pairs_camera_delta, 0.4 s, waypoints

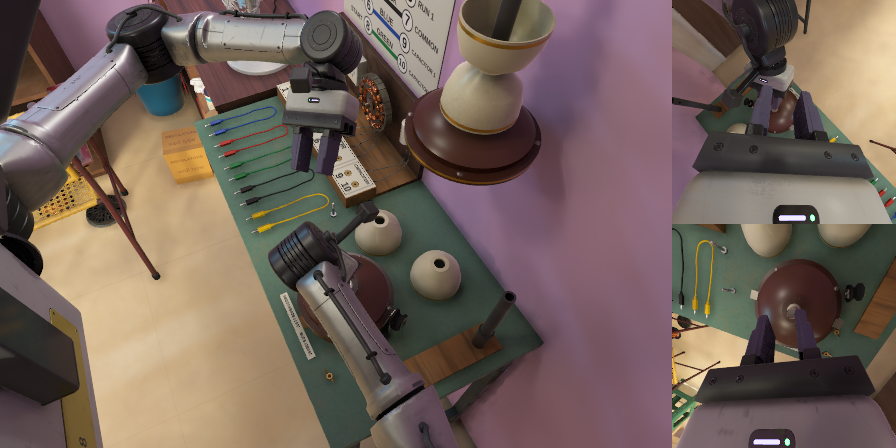R 4 65 780, 27 12 95, 79 54 -30, 28. L -34 -86 666, -16 98 5, -89 -17 42, 30. Base. Camera 866, -2 -56 -83

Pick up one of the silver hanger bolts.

R: position x=-67 y=-38 z=+132 rotation rx=+7.4 ry=+2.1 rz=-12.5 | L: position x=+26 y=+49 z=+21 rotation rx=-18.8 ry=-18.5 rz=+1.2 | base forward=+0 left=+0 turn_left=+0.0
